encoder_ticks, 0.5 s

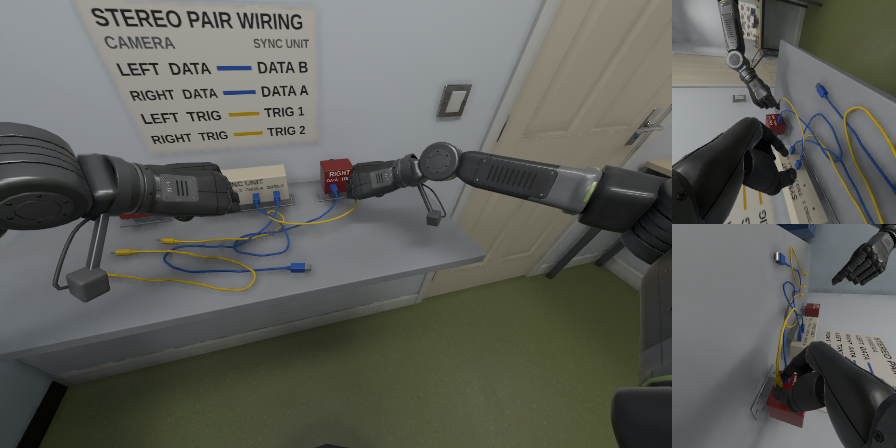R joints 111 57 -108 96 121 -27 -90, 610 -203 57, 77 7 -64, -9 100 0, 0, tips 16 37 125, 16 60 126, 6 45 62, -10 43 56, -22 42 51. L joints 103 50 -77 120 78 -53 -29, 503 87 132, 71 0 -71, 0 100 1, 10, tips 15 -29 125, 15 -64 125, 6 -44 74, -10 -40 66, -21 -40 60. Torso joints 230. Base. Camera 129 -23 396, 73 -20 -65, -24 -97 2
3311,2697,822,3144,3420,1737,1023,0,16,37,125,16,60,126,6,45,62,-10,43,56,-22,42,51,3216,2621,1168,3408,2933,1442,1717,10,15,-29,125,15,-64,125,6,-44,74,-10,-40,66,-21,-40,60,230,0,0,2048

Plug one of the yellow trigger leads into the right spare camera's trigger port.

3313,2672,807,3127,3393,1763,1060,0,16,46,122,17,49,123,6,45,62,-10,43,56,-21,41,51,3216,2621,1168,3408,2933,1442,1718,10,15,-29,124,15,-65,125,7,-43,74,-10,-40,66,-21,-39,59,230,0,0,2048
